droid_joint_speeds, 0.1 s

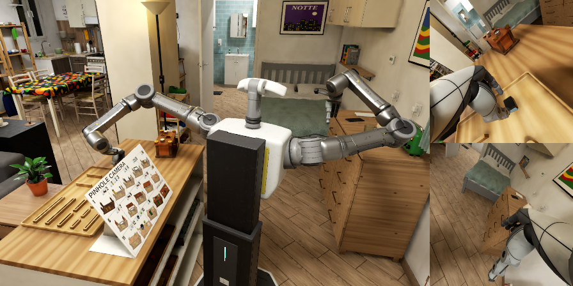R joints 75 71 -31 111 -103 101 -129, 546 -238 327, 0 0 -100, 100 0 0, 104, tips 9 -10 133, 25 112 135, 7 113 135, -11 113 131. L joints 117 105 97 82 -94 -92 -148, -86 693 71, 0 0 -100, -97 -26 0, 21, tips 14 -25 134, 16 -77 135, 7 -47 80, -11 -43 71. Torso joints 702. Base. Camera -930 -368 808, 79 44 -42, 49 -87 0

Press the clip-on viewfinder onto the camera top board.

[0.00, 0.00, 0.00, 0.00, 0.00, 0.00, 0.00, 0.00, 0.000, 0.000, 0.000, 0.000, 0.000, 0.000, 0.000, 0.000, 0.000, 0.000, 0.000, 0.000, 0.08, 0.06, 0.12, 0.06, -0.03, 0.32, -0.06, 0.76, 0.000, 0.000, 0.000, 0.000, 0.000, 0.000, 0.000, 0.000, 0.000, 0.000, 0.000, 0.000, 0.001, 0.000, 0.000, 0.00]
